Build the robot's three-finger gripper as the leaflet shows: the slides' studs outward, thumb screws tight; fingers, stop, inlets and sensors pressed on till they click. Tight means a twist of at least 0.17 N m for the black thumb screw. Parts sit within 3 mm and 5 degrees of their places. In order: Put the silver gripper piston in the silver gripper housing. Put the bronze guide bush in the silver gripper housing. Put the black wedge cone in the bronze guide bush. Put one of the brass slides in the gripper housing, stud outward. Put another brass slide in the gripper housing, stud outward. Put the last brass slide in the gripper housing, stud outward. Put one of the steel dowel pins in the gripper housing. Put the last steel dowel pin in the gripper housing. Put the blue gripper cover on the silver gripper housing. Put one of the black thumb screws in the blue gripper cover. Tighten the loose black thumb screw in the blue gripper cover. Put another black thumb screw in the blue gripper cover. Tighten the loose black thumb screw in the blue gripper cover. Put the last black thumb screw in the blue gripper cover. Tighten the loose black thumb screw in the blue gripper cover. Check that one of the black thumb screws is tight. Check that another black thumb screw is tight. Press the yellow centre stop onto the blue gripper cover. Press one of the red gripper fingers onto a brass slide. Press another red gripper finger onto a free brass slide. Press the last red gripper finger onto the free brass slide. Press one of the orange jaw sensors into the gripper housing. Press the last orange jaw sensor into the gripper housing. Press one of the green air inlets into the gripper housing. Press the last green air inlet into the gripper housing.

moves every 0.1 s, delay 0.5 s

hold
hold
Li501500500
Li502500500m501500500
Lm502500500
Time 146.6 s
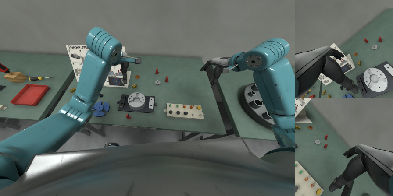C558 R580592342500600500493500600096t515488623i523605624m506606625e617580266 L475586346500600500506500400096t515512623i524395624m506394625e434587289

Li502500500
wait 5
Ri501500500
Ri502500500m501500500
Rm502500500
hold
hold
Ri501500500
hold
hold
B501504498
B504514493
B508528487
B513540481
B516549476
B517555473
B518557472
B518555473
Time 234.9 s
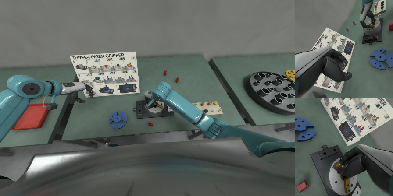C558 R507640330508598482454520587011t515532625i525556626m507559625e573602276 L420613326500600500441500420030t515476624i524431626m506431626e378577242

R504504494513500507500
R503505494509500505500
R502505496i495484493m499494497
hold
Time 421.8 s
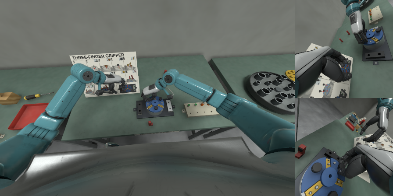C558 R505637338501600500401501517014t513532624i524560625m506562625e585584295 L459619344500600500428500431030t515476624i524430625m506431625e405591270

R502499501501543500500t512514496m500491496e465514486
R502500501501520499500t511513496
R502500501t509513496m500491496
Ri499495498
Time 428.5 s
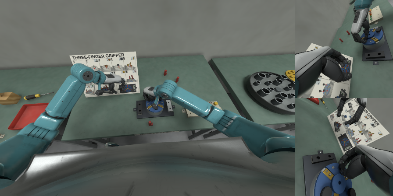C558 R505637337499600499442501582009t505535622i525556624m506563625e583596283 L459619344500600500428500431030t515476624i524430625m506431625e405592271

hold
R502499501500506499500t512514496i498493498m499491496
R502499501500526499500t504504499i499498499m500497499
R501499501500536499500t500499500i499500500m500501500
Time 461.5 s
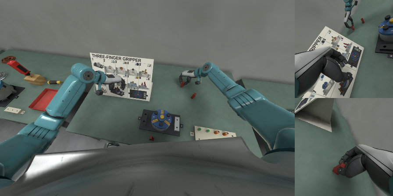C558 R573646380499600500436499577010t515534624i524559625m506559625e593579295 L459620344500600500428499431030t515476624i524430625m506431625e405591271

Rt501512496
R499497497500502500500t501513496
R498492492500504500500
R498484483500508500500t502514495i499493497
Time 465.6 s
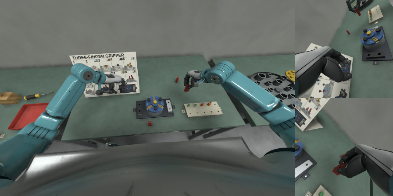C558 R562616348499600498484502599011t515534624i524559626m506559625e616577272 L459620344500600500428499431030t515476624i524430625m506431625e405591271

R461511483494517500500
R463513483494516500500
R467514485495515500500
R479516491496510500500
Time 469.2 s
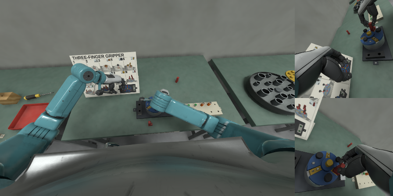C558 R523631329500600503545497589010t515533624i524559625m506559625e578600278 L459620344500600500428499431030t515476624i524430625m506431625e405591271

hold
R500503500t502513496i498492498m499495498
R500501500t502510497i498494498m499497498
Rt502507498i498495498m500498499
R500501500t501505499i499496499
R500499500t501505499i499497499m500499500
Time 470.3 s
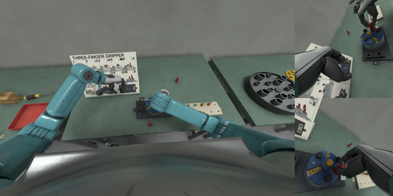C558 R523631329500600503545497589012t515532624i524559625m506559625e578600278 L459620344500600500428499431030t515476624i524430625m506431625e405591271

R500491500
R500492500t499503500
R500495500
hold
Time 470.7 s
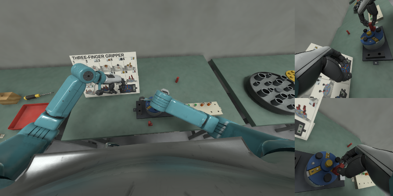C558 R523629329500600503545497589013t516532624i523559625m506560625e577600278 L459620344500600500428499431030t515476624i524430625m506431625e405591271

R500500500t500501500i500499500m500497500
Rt500504500i500496500m500495500
Rm500495500
Rt500504500i500496500m500494500
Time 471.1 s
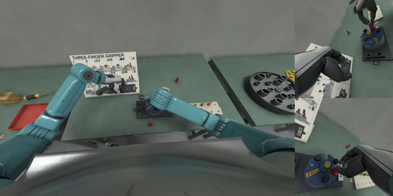C558 R523625329500600503545497589009t516534624i523558625m506559625e577599280 L459620344500600500428500431030t515476624i524430625m506431625e405591271

Rt500504500i500495500
R502498501500499500500t500494500i500507500m500508500
R507495503500497500500t500488500i500514501m500516500
R515493508500493500500t500485500m500516500
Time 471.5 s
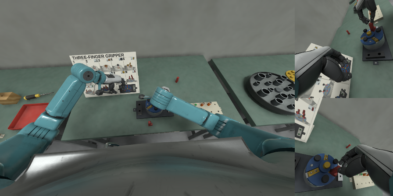C558 R523625329500600503545497589006t515535624i523557625m507556626e577599280 L459620344500600500428499431030t515476624i524430625m506431625e405591271

R526494512499489500500i500511500m500511500
R534495516499485500500
R538496518499483500500
R538496519500482499500e549473494
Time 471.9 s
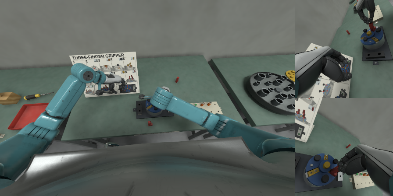C558 R523625329500600503544497590000t515539624i524553626m507552626e578599280 L459620344500600500428499431030t515476624i524430625m506431625e405591271

R538495519500482499500
R539495519499482500500
R539495519499482500500
R538495519499483500500
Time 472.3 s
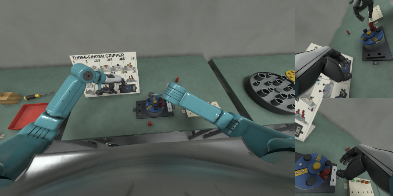C558 R533622334500600502531498595029t515525624i524568626m507569626e590594279 L459620344500600500428500431030t515476624i524430625m506431625e405591271

R536494518499484500500
R530495516500487501500
R522496511500491501500
R513498506500495500500
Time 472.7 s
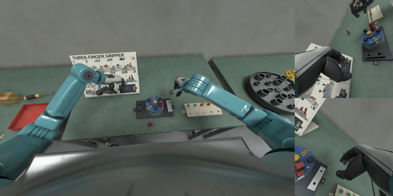C558 R549621341500600501504499600030t515524624i524569626m507570626e609583276 L459620344500600500428500431030t515476624i524430625m506431625e405591271

R506499503
R501500501500499500500
R500500500
hold
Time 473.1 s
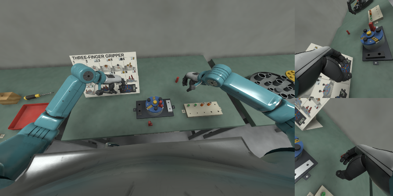C558 R564618348500600500481500598030t515524624i524569626m507570626e620571272 L459620344500600500428500431030t515476624i524430625m506431625e405591271

B501499501
B503495511
B507489527
B511481544
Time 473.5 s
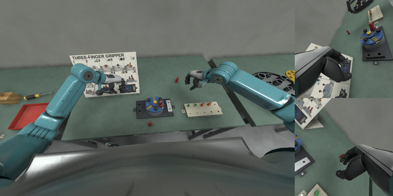C558 R568618350500600500476500597030t515524624i524569626m507570626e622569272 L459620344500600500428499431030t515476624i524430625m506431625e405591271

B514476556
B516474560
R500500500 B515476556
B512481546
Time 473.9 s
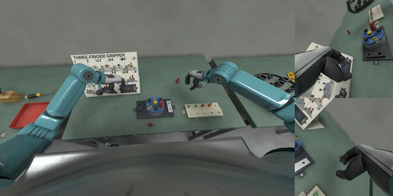C558 R568618350500600500476500597030t515524624i524569626m507570626e622569270 L459620344500600500428500431030t515476624i524430625m506431625e405591272

B508488530
B503495512
hold
hold
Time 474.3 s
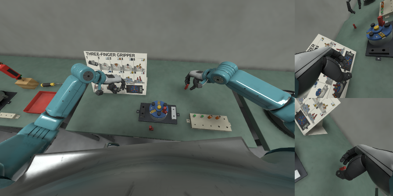C558 R567618350500600500476500597030t515524624i524569626m507570626e621569268 L459620344500600500428500431030t515476624i524430625m506431625e404591272

hold
hold
hold
hold
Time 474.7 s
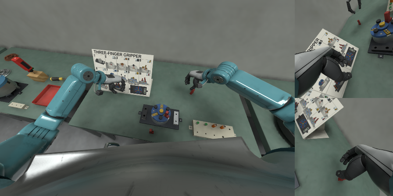C558 R567618350500600500476500597030t515524624i524569626m507570626e622569272 L459620344500600500428499431030t515476624i524430625m506431625e405591270

R501500500
R505503503500497500500 L504500500500502500500
R511507506500494500500 L509500499500505500500
R519513511500489500500 L515500499500508500500
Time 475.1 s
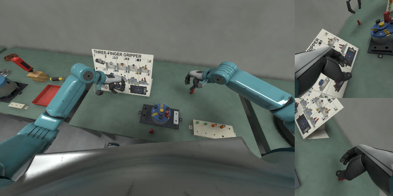C558 R567618350500600500476500597030t515524624i524569626m507570626e622569272 L459620344500600500428499431030t515476624i524430625m506431625e405591271

R526518515500486500500 L520499498500511500500
R532521518500483500500 L523499498500513500500
R533523519500482500500 L522500498500512500500
R530524520501483500500 L517500499500510499500
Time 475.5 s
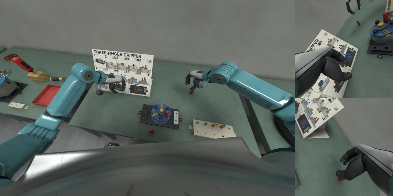C558 R569619351500600500473500596030t515524624i524569626m507570626e622569272 L460620344500600500426500432030t515476624i524430625m506431625e405591271

R525526519500486500500 L512500499500507499500
R515523515500491500500 L506499500
R506519511
R501512506
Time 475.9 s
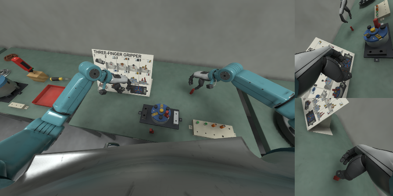C558 R580626357500600499454501589030t515524624i524569626m507570626e623567272 L468619343499600500417499445030t515476624i524430625m506431625e409591275

R500506502
R500502501
hold
hold
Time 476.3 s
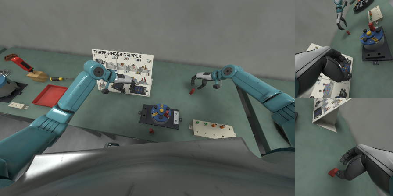C558 R589636364499600499439500579030t515524624i524569626m507570626e618570278 L473619343500600500412500452030t515476624i524430625m506431625e411590277

hold
R501508500501498500500
R502515500501496500500
R502519499500496500500
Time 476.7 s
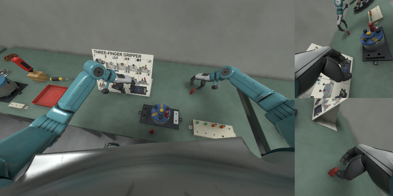C558 R589639365500600500439500579030t515524624i524569626m507570626e615572280 L473619343500600500412500452030t515476624i524430625m506431625e411590277

R501519499
R500517500
R500514500
R500508501
hold
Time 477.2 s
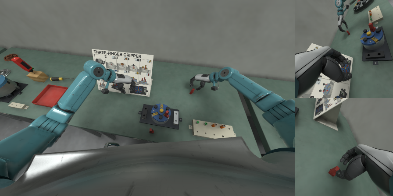C558 R589642366500600500437500578030t515524624i524569626m507570626e614574280 L473619343500600500412500452030t515476624i524430625m506431625e411591277

hold
Rt500503500i500497500m500497500
Rt500506500i500495500m500494500
Ri500494500
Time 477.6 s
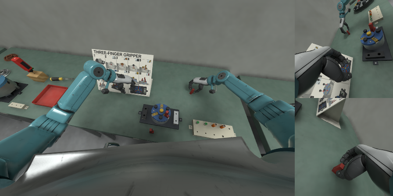C558 R590649365500600500436500577030t515524624i524569626m507570626e610577282 L473619343500600500412500452030t515476624i524430625m506431625e411591277

Rt500505500i500494500m500494500
Rt500504500i500494500m500494500
Rt500504500i500494500m500494500
Rt500504500i500494500m500494500
Rt500499500i500499500m500494500
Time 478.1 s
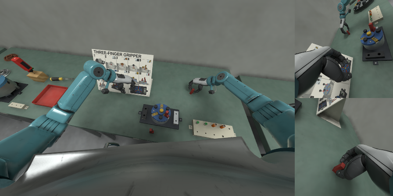C558 R590650365500600500436500577026t515526624i524567626m507567626e610577282 L473619343500600500412500452030t515476624i524430625m506431625e411591277

Rt500507498i499496498m500497498
Rt501514495i499494497m499495496
Rt502520493i499492497m499494496
R500498500
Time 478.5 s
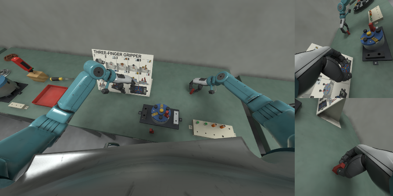C558 R590650365500600500436500577014t515531625i524560626m507560626e610577282 L473619343500600500412500452030t515476624i524430625m506431625e411591277

R500495500
R500491500t502516495i498491497m500492496
R500490500
R501489500
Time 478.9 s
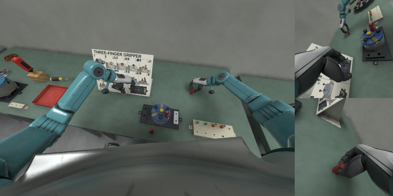C558 R590650365500600500436500577012t515531624i524558625m507558625e610577282 L473619343500600500412500452030t515476624i524430625m506431625e411591277

R500490500
R500493500
hold
hold
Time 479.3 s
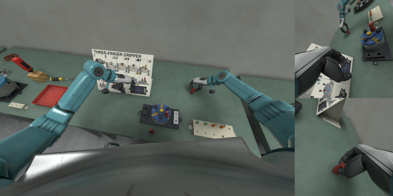C558 R590648365500600500436500577010t515533624i524559626m506558625e611577282 L473619343500600500412500452030t515476624i524430625m506431625e411591277

hold
R493499497500498499500
R485496492500496499500
R474492486499493498500
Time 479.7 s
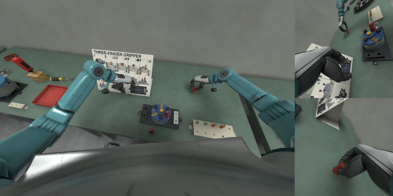C558 R590644365500600500436500577010t515533624i524558625m507558625e613575281 L473619343500600500412500452030t515476624i524430625m506431625e411591277

R466489480499491497500
R459487477498489496500
R456486475498488497500
R455485475498488497500e501495503
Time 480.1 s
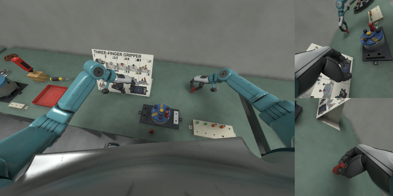C558 R588644365501600500434500575010t515533624i524558625m507558625e613575281 L473619343500600500412500452030t515476624i524430625m506431625e411591277

R455485475498489497500
R455485475497489497500
R455487474497488497500
R455486475497488497500
